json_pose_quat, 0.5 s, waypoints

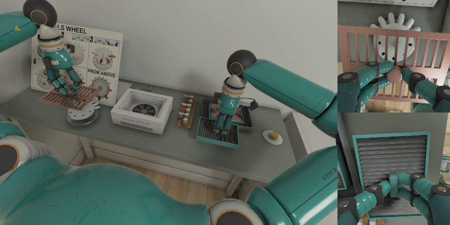R 455 -197 879, 0 0 -100, -100 -5 0, 6, tips 0 -12 145, 12 12 146, -12 11 146. L 386 322 947, -1 0 -100, 4 -100 0, 11, tips 0 18 145, 12 -9 146, -12 -11 146. Base. Camera -19 -130 1326, 73 17 -67, 28 -96 6
{"right": {"position": [0.455, -0.197, 0.879], "rotation": [0.002, -0.724, 0.689, 0.000], "gripper": 0.006, "thumb": [0.000, -0.012, 0.145], "index": [0.012, 0.012, 0.146], "middle": [-0.012, 0.011, 0.146]}, "left": {"position": [0.386, 0.322, 0.947], "rotation": [0.001, -1.000, -0.021, 0.003], "gripper": 0.011, "thumb": [0.000, 0.018, 0.145], "index": [0.012, -0.009, 0.146], "middle": [-0.012, -0.011, 0.146]}, "base": [0.000, 0.000, 0.000]}

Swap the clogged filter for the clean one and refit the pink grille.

{"right": {"position": [0.463, -0.153, 0.919], "rotation": [-0.001, -0.729, 0.684, -0.002], "gripper": 0.000, "thumb": [0.000, 0.009, 0.134], "index": [0.012, -0.004, 0.140], "middle": [-0.012, -0.004, 0.139]}, "left": {"position": [0.385, 0.323, 0.947], "rotation": [-0.002, -1.000, -0.017, -0.001], "gripper": 0.000, "thumb": [0.000, -0.002, 0.136], "index": [0.012, 0.005, 0.139], "middle": [-0.012, 0.009, 0.136]}}
